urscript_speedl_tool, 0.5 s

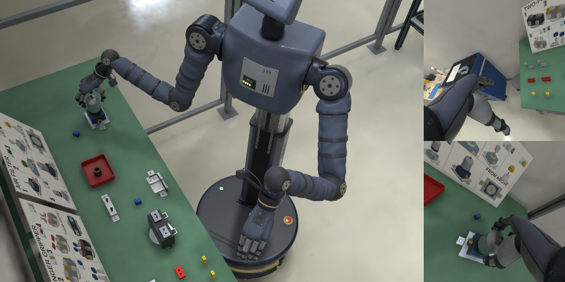R -451 1551 1350, 1 100 1, -93 1 -36, 61, tips 15 9 125, 24 84 125, 6 85 125, -10 40 66, -22 40 59. L 142 1353 653, 0 100 0, 48 0 88, 96, tips 15 12 123, 21 -106 124, 4 -106 125, -13 -107 122, -28 -104 102. Base. Camera 1658, 2 80 60, 100 -2 0

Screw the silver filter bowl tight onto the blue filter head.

speedl(in_tool([0.001, 0.000, -0.001, 0.00, -0.01, -2.02]), a=5) # right
rq_move(94) # right
set_thumb([0.000, 0.000, 0.000]) # right
set_index([0.000, 0.000, 0.000]) # right
set_middle([0.000, 0.000, 0.000]) # right
set_ring([0.000, 0.000, 0.000]) # right
set_little([0.000, 0.000, 0.000]) # right
speedl(in_tool([0.000, 0.000, 0.000, 0.00, 0.00, 0.00]), a=5) # left
rq_move(0) # left
set_thumb([0.000, 0.000, 0.000]) # left
set_index([0.000, 0.000, 0.000]) # left
set_middle([0.000, 0.000, 0.000]) # left
set_ring([0.000, 0.000, 0.000]) # left
set_little([0.000, 0.000, 0.000]) # left
set_base([0.000, 0.000, 0.000])
